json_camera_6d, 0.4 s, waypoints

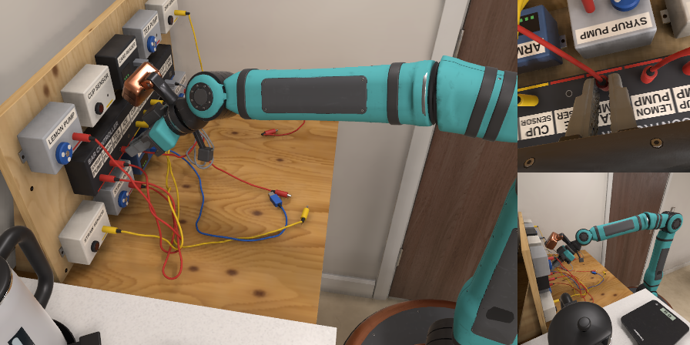R -248 -51 965, -77 38 51, -19 64 -75, 12. Camera 738, -1 -76 -65
{"arm": {"position": [-0.248, -0.051, 0.965], "rotation": [0.610, 0.672, 0.420, -0.185, 0.636, -0.749], "gripper": 0.012}}

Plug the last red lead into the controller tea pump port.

{"arm": {"position": [-0.256, -0.052, 0.967], "rotation": [0.606, 0.674, 0.423, -0.185, 0.637, -0.749], "gripper": 0.006}}
